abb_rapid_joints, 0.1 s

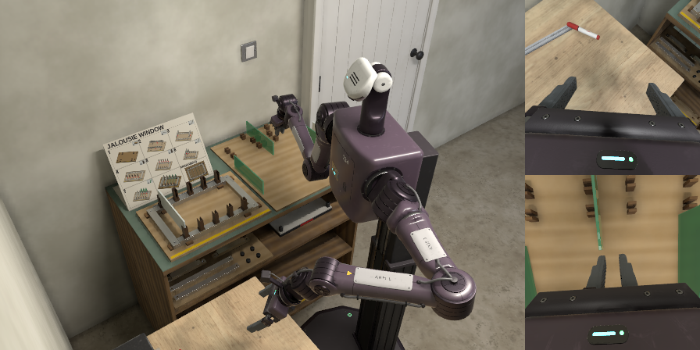R joints 4 14 88 95 -3 -89 -16, 117 -733 148, 6 -34 -94, -94 -34 6, 20. L joints 117 92 -127 128 -42 -9 90, 473 273 266, 56 -32 -77, -50 -87 0, 110. Torso joints 889. Base. Camera 649 1083 1425, -18 -75 -63, -97 25 -2
T_ROB_R: MoveAbsJ [3.7,13.7,87.7,95.4,-3.3,-89.0,-15.6], vmax, fine, tool0;
T_ROB_R: g_MoveTo 19.8;
T_ROB_L: MoveAbsJ [117.3,92.1,-127.3,127.6,-42.1,-8.6,89.7], vmax, fine, tool0;
T_ROB_L: g_MoveTo 110.0;
Set_torso [889.5];
Set_base [0.0,0.0,0.0];

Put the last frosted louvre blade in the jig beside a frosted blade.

T_ROB_R: MoveAbsJ [1.5,18.8,94.6,89.5,-5.2,-92.4,-20.0], vmax, fine, tool0;
T_ROB_L: MoveAbsJ [117.3,92.0,-127.3,127.6,-42.1,-8.7,89.7], vmax, fine, tool0;
Set_base [-0.1,0.1,0.0];
